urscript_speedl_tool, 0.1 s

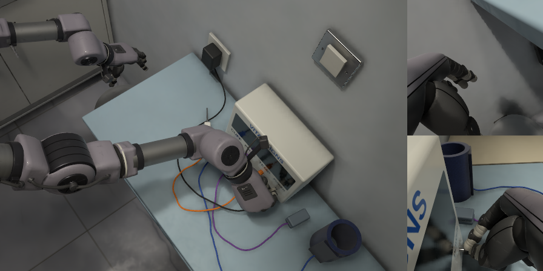R 253 974 293, 49 82 29, 33 13 -93, 0, tips 10 44 122, 20 45 123, 5 44 63, -12 43 56, -28 40 51. L -136 1122 703, 0 100 0, -79 0 -61, 96, tips 15 12 123, 26 -105 124, 5 -106 125, -16 -106 122, -40 -102 103. Camera 1855, 8 91 41, 100 -9 0

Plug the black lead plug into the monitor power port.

speedl(in_tool([-0.015, 0.015, -0.013, 0.05, -0.09, -0.07]), a=5) # right
rq_move(255) # right
set_thumb([-0.002, 0.015, -0.006]) # right
set_index([0.000, -0.010, 0.000]) # right
set_middle([0.000, 0.000, 0.000]) # right
set_ring([0.000, 0.000, 0.000]) # right
set_little([0.000, 0.000, 0.000]) # right
speedl(in_tool([0.000, 0.000, 0.000, 0.00, 0.00, 0.00]), a=5) # left
rq_move(0) # left
set_thumb([0.000, 0.000, 0.000]) # left
set_index([0.000, 0.000, 0.000]) # left
set_middle([0.000, 0.000, 0.000]) # left
set_ring([0.000, 0.000, 0.000]) # left
set_little([0.000, 0.000, 0.000]) # left
